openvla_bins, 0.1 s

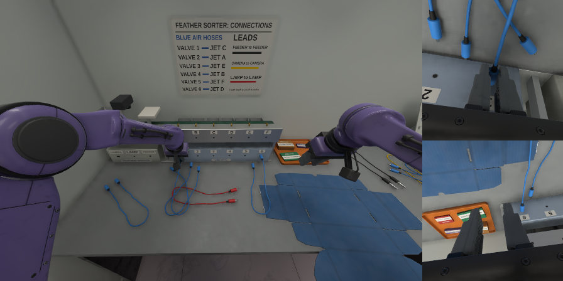R 332 70 480, -1 50 87, -100 1 -1, 30. L -147 88 687, -1 50 87, -100 0 -1, 13. Base. Head 0 38. Camera 552, 0 -79 -62

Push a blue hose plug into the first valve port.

128 128 128 128 128 128 83 128 127 129 128 128 128 0 128 128 128 128 128
